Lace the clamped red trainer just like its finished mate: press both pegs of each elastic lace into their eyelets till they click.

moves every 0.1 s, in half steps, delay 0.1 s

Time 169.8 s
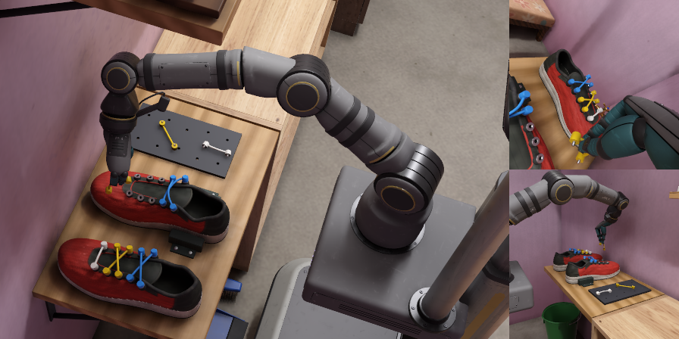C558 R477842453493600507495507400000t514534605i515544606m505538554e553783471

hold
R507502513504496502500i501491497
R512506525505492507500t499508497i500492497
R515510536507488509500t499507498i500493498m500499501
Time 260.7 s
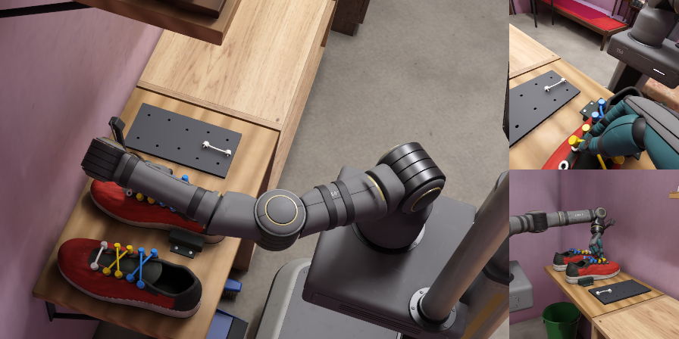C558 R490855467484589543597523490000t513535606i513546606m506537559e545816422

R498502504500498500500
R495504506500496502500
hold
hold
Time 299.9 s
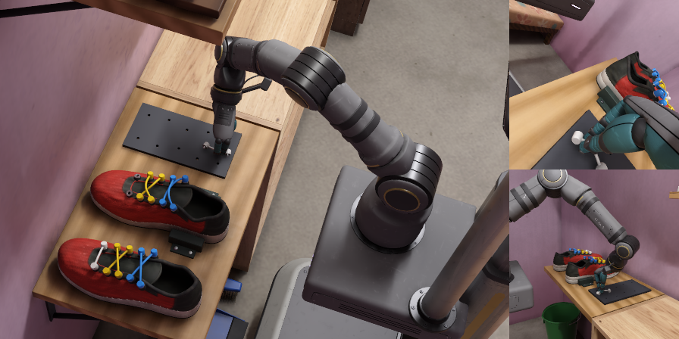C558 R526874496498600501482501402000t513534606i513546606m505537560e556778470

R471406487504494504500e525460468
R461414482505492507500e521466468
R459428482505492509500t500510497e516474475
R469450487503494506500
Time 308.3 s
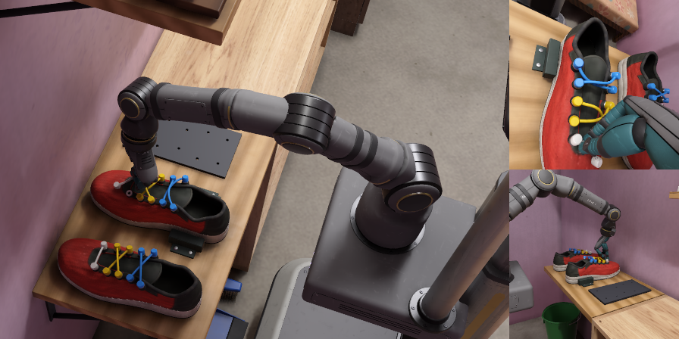C558 R483860467465590528539540417000t513533606i514544606m505537559e551778447

hold
R498500500t500509498i501494498
Rt500503499i500499499m500500502
Rt500496499i499506500m500500503
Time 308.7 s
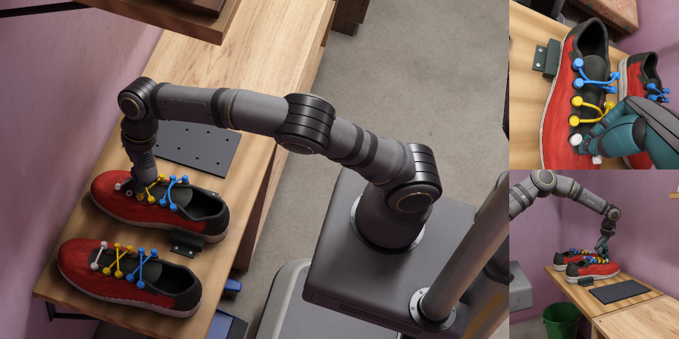C558 R483860467465590528539540417000t513533606i514544606m505537559e551778447

Rt500493499i499509500m500500503
Rt500493498i499511499
hold
Rt500498499i500504499
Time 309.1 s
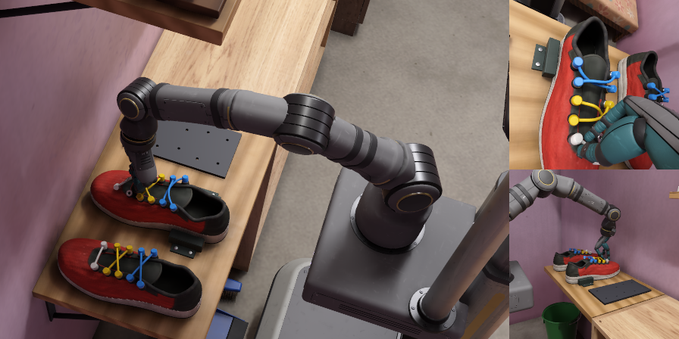C558 R483860467465590528539540417003t513527605i513550606m505537562e551779447

R500498500
hold
Ri499500501
R500498500
R500498500
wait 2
R500486500
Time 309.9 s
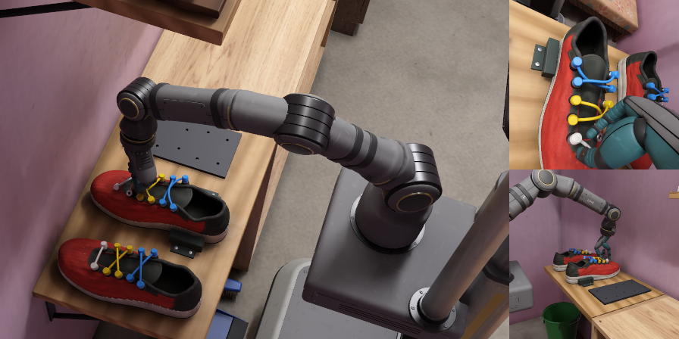C558 R483859466465590528539540417007t513525604i513553606m505537562e551779447

R500474500500504500500
R498470502496524496500
R497476506495546491500e498504496
R495484508489572489500
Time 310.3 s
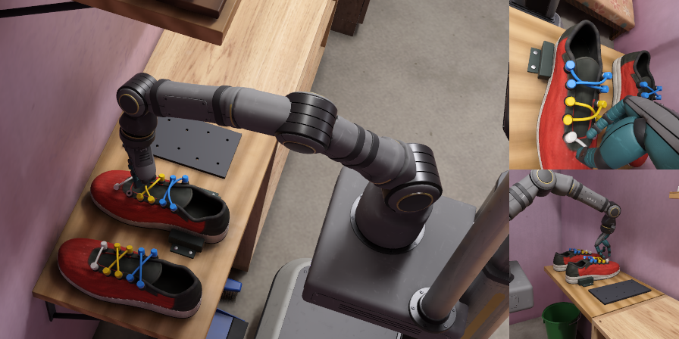C558 R483856466468590529534539415007t513525604i513553606m505537562e552777447

R493490509487588489500
R493494511483598490500
R495496514483602490500
R497496514480602494500
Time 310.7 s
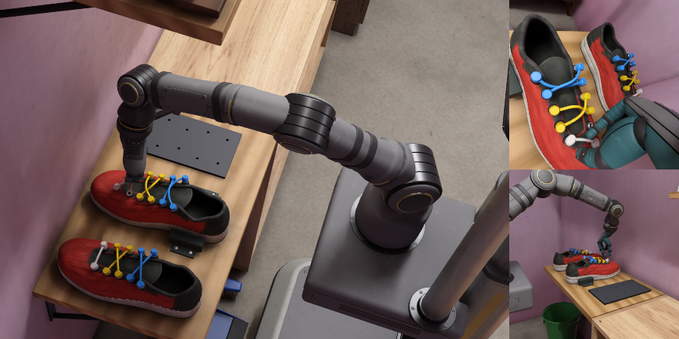C558 R482854467490594532490532406007t513525604i513553606m505537562e551778447

R497494514480602496500e511484493
R499496516480602500500e515480487
R499496516480600502500
R499496514484590505500
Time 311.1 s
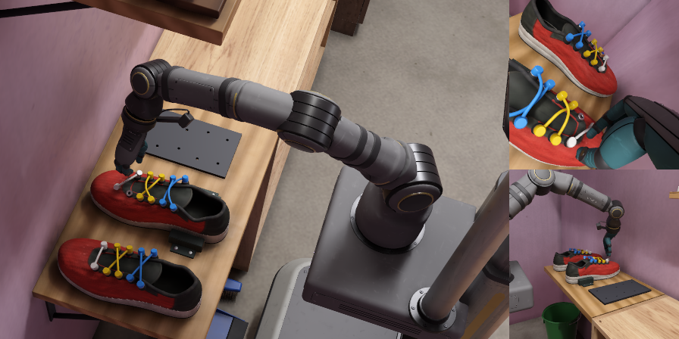C558 R481853468509597521438522425007t513525604i513553606m505537562e553776447

R501496512486574505500
R501498508492546503500
R502498504496524504500
hold
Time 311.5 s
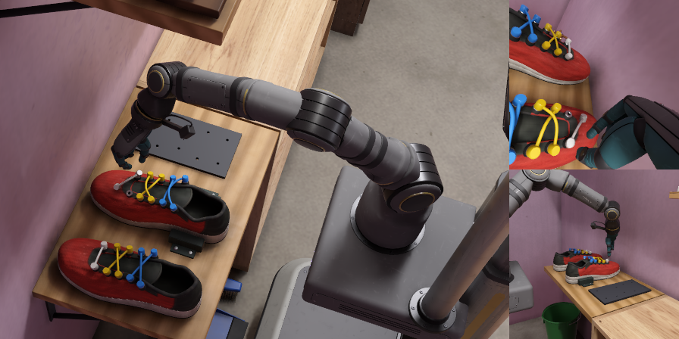C558 R480853469513599509413516453007t513525604i513553606m505537562e556772445

hold
hold
R518502504500498502500
R536504505498498504500
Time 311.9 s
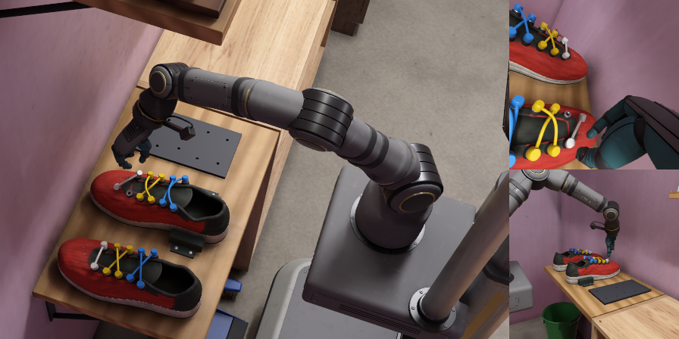C558 R480853469512599509412515455007t513525604i513553606m505537562e557772444

R540510504
R528514501
R510516501498500504500
R500514504495500508500
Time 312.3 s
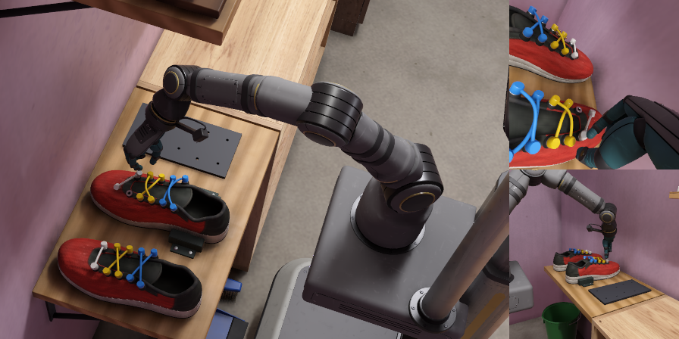C558 R486855469511599508412513454007t513525604i513553606m505537562e560769445

R497510510493500513500
R495508512493500515500
R495506508493500513500
R497508506495500510500i500501500
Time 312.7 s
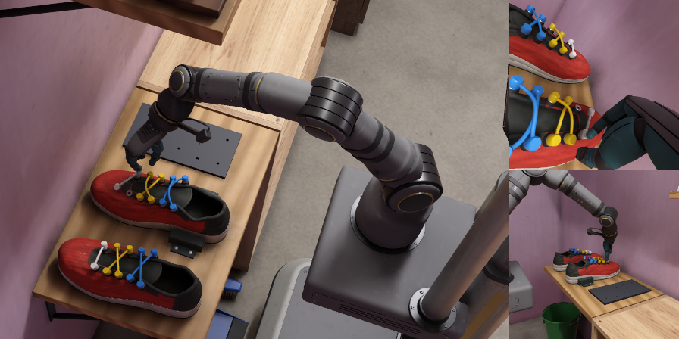C558 R485856471503600504411505454006t513525604i513552606m505537562e560768447

R500506502
R502504502
R502498502i500503500
R500492504i499504500
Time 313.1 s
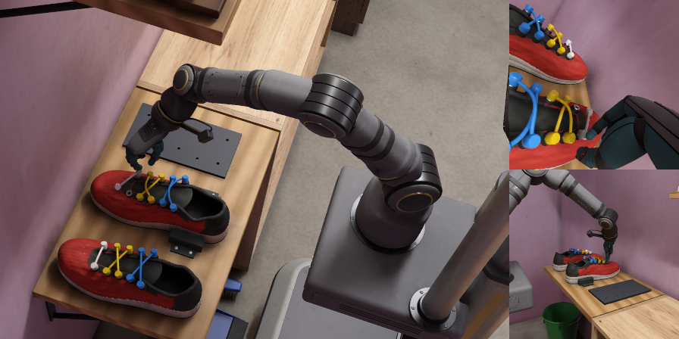C558 R485857471500600503411501454006t513525604i513551605m505537562e560768449

R500494504
R500496502i500501500
R502504500
R502508498
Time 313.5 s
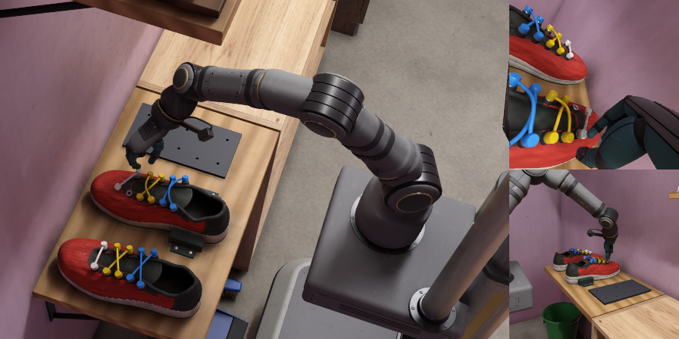C558 R485856471500600503411501454007t513525604i513554605m505537562e561768449

R502510498
R500510498
R498510496i499501501
R496508496
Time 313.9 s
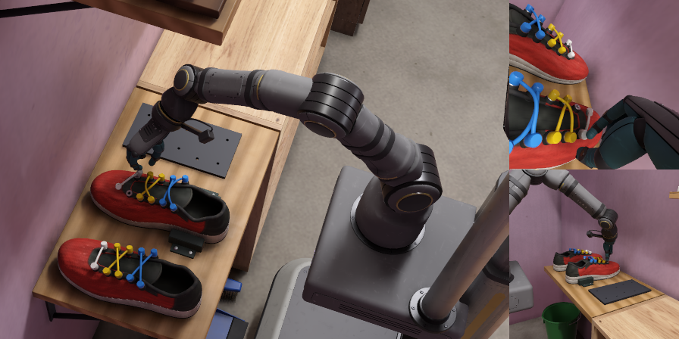C558 R485857471500600503411501454006t513525604i513551604m505537562e560768449

R496508496i499503502
Ri499505502
R500510498i499507502
R502512500i498509502
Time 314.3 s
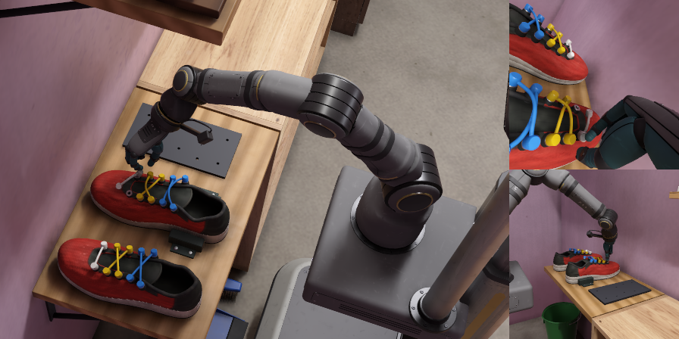C558 R485857471500600503411501454004t513525604i514548604m505537562e560768449

R504514500i498510502
R502514500i498511502
R500514498i498512502
R496514496i498513503
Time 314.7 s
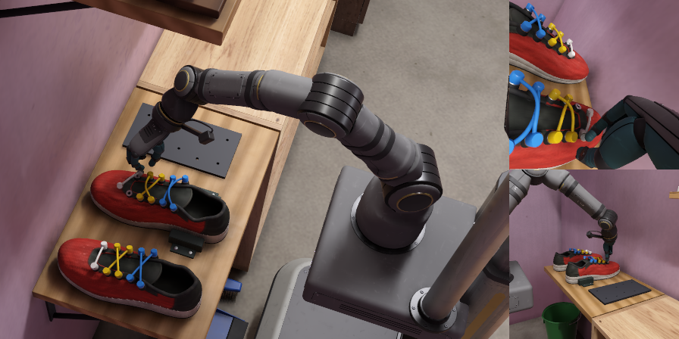C558 R485858471500600503411501454004t513525604i514548604m505537562e560768449

R497514494i498514503
Ri497516503
Ri497517503
Ri497519503
Ri497520503
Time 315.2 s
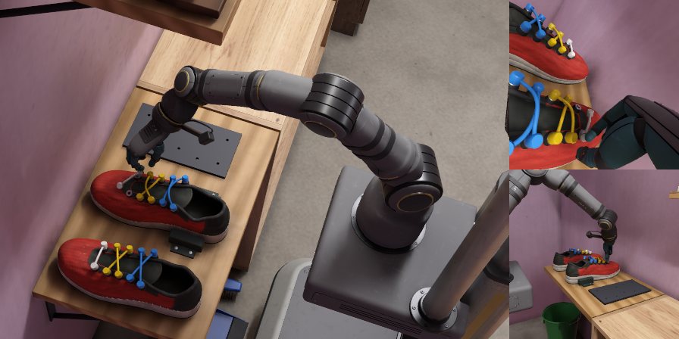C558 R485858471499600503411501454004t513525604i514547604m505537562e560768449

Ri497521503
R498510498i497522503
R496504500i497523503
R496496502i497524503
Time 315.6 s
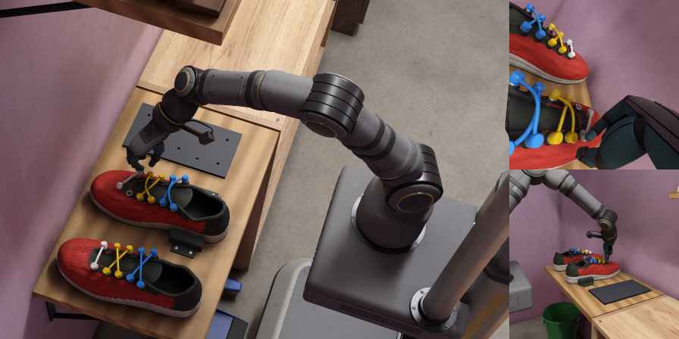C558 R485857471499600503411501454004t513525604i514548604m505537562e560768449

R494490503i497524502e497502494
R496490504i497520501
R497488506i500497499
Ri502485499
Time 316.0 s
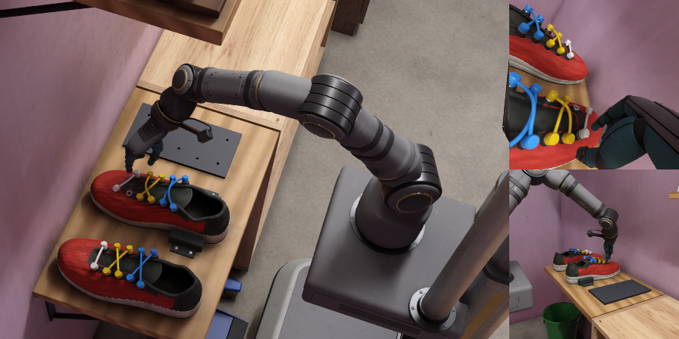C558 R485856471500600503411501454016t513525604i511571607m505537562e560768448

R500500500i502483499
R500506498i501488499
R500510496
R500510496
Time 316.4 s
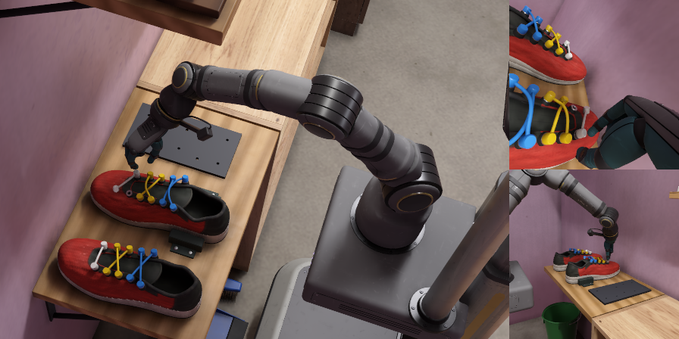C558 R484856471500600503411501454008t513525604i513556606m505536562e560768448

R500510498
R500508498
R500510498
R498510498
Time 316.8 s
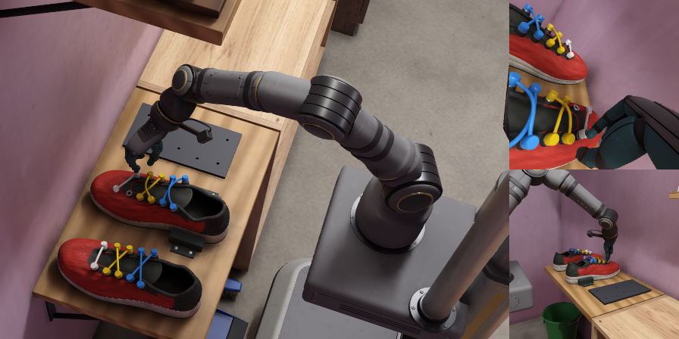C558 R484857471500600503411501454006t513525604i513552605m505536562e560769448

hold
R498510498i499504501
Ri499506501
R500512498i499507502
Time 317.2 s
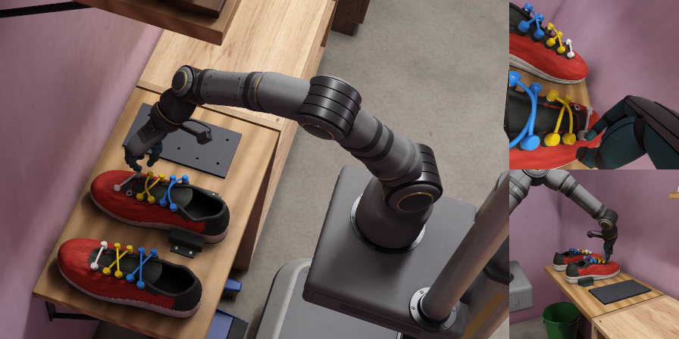C558 R484857471500600503411501454004t513525604i513549604m505536562e559769448

R502512496i499508502
Ri499509502
Ri498511503
R500512496i498511503
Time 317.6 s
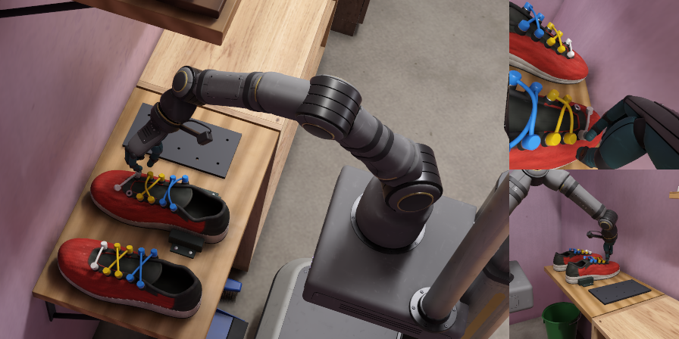C558 R484858471500600503411501454004t513525604i514548604m505537562e560769448

Ri498512503
Ri498513503
Ri498514503
R500512496i498515503
R500506500i498516503
R500498502i498516503
R494488503i498517502
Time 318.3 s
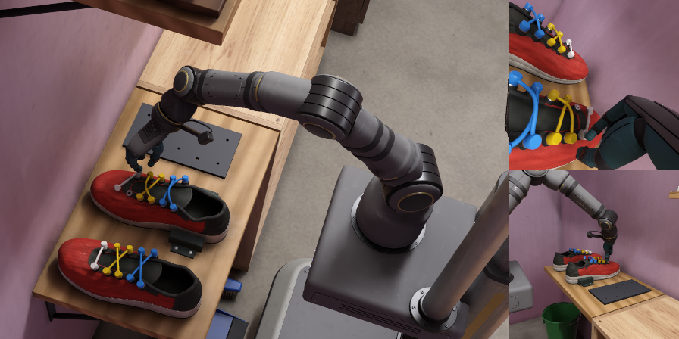C558 R485858471499600503411501454005t513525604i513550605m505537562e560769448

R488480503
R478474504i500503500
R474474502i501491499
R478482502i501489499
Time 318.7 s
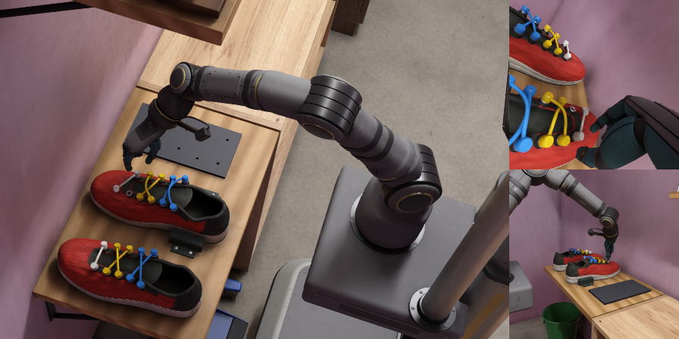C558 R484856471500600503411501454013t513525604i512565607m505537562e560769448

R486490501i501490499
hold
hold
hold
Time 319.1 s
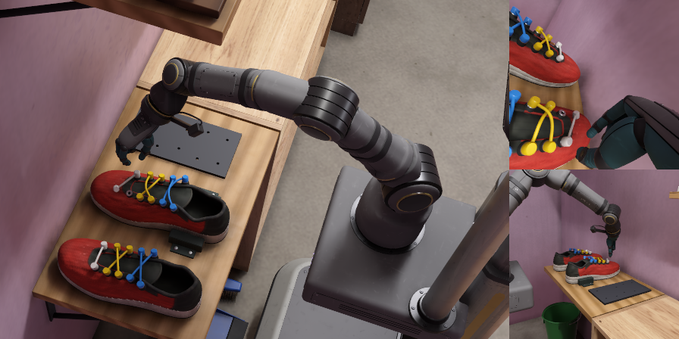C558 R480853471500600503411502454008t513525604i513555606m505537562e559769448

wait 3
R502502502
hold
hold
R500500502
hold
hold
R514508499500500498500
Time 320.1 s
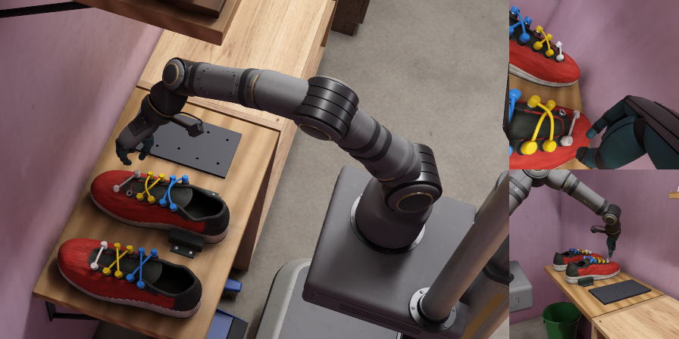C558 R480853471500600503411501454007t513525604i513553606m505537562e559770449

R526516498
R528522497
R520522496
R512518497
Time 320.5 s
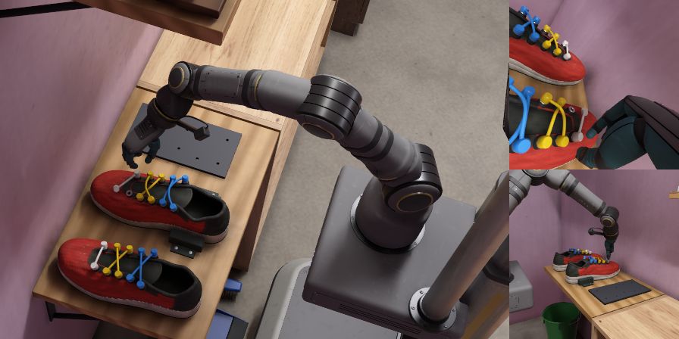C558 R484856471501600503411502454007t513525604i513553606m505537562e560769448

R506514499
R504508500
R502508500
R500508500500500500500
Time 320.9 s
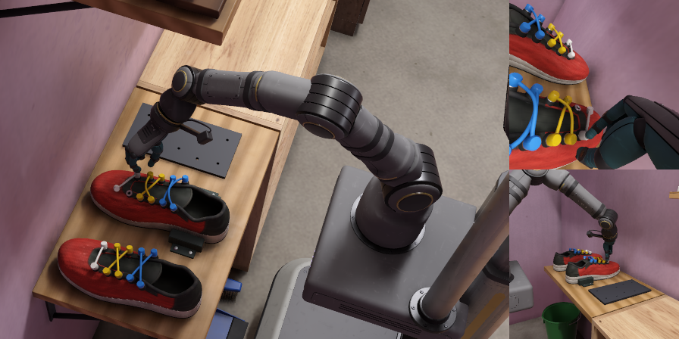C558 R485857470501600503411502454006t513525604i513552606m505537562e560768449

R498508498
Ri500502500
R500510498
R502510500i499503500
R504510502
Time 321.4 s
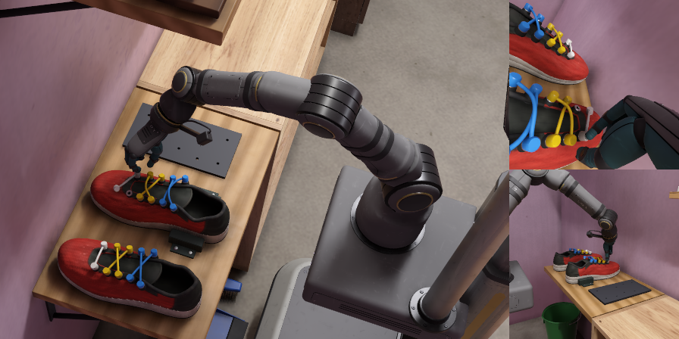C558 R484858470500600503411501454006t513525604i513551605m505537562e560768449

R504512502i499504501
hold
R502514498
R500514496i499504501
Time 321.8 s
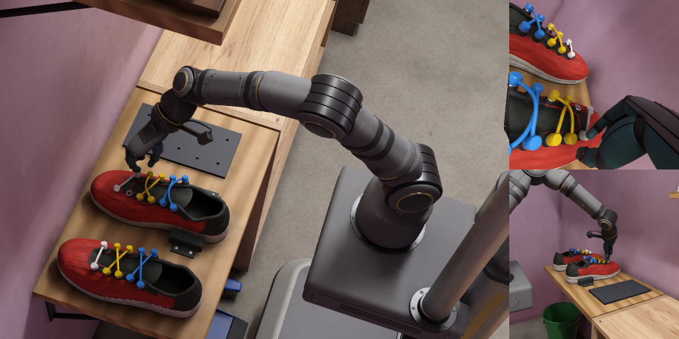C558 R485858470500600503411501454006t513525604i513552605m505537562e560768449

hold
hold
hold
R502508500i499505502
R500500504
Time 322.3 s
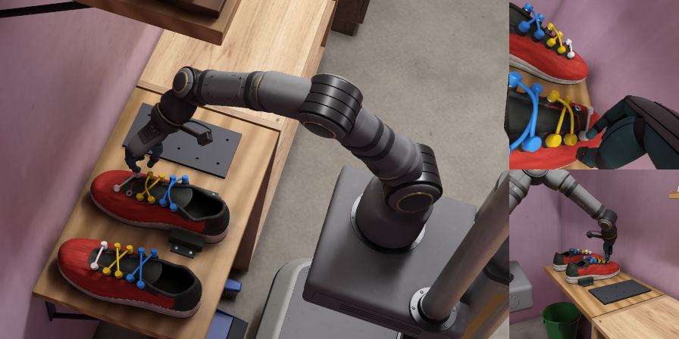C558 R485858470500600503411501454006t513525604i513552604m505537562e560768449

R495490506
R487482507i499505501
R478474504
R474476502i500498499
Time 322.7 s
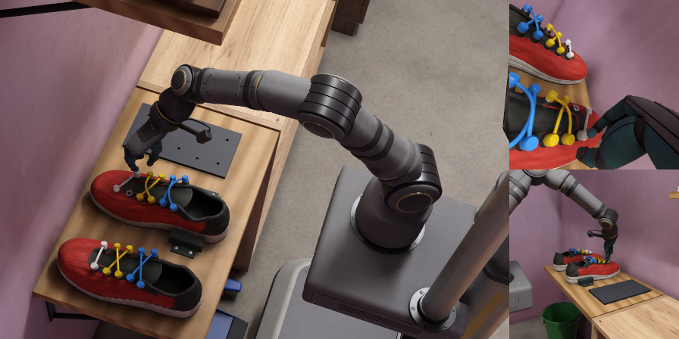C558 R484856471501600503411502454008t513525604i512556606m505537562e560769449

R478482502
Re492508495
Ri500499500
R500500500i500499500
